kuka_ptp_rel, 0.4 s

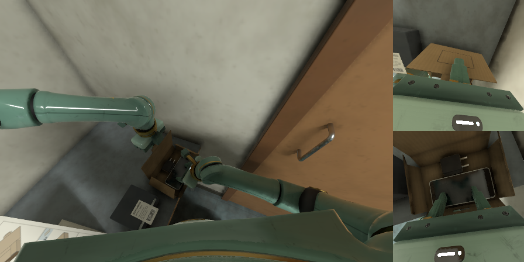R joints 22 21 -66 106 38 -69 -149, 343 31 826, 32 48 -82, 83 -55 0, 59. L joints 89 32 -110 108 103 -83 -21, 406 126 941, 0 0 -100, 84 -55 0, 0. Torso joints 405. Base. Head -5 54. Camera 117 -7 1433, 59 -5 -81, -9 -100 0

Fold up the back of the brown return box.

R: PTP_REL {A1 1.20, A2 2.21, A3 0.99, A4 8.35, A5 7.13, A6 -13.51, A7 6.25}
R: GRIP(59.2)
L: PTP_REL {A1 1.34, A2 -0.22, A3 -1.85, A4 0.17, A5 0.03, A6 1.75, A7 25.55}
